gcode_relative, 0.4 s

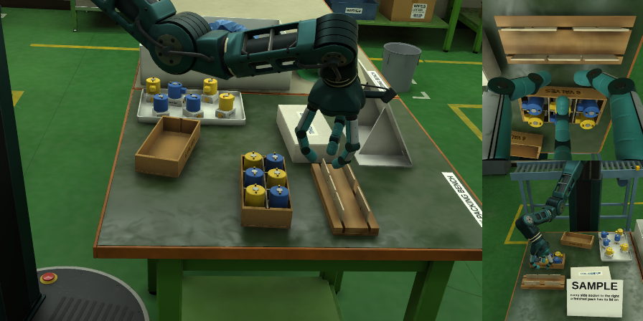R 629 -63 98, -1 0 -100, -30 -95 0, 35, tips 0 -26 152, 22 13 152, -22 13 152. Base. Camera 570 -986 586, -9 87 -49, 99 14 7

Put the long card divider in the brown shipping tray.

G91 G1 X17.2 Y0.1 Z-26.3 A-0.2 B-0.1 C0.0 S37.4
M100 (thumb) 0.0 -2.3 0.0
M100 (index) 0.6 0.9 0.0
M100 (middle) -0.6 0.9 0.0
